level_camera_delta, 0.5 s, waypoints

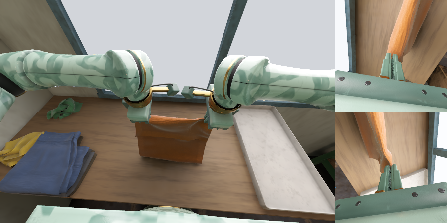R 132 329 244, 3 95 30, 6 -30 95, 3. L -68 327 264, 1 95 30, -6 31 -95, 3. Base. Head 3 50. Camera 1403, 0 77 64, 100 0 0

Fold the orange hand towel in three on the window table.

R503546559508500500497 L502547557507500499497 B500500500
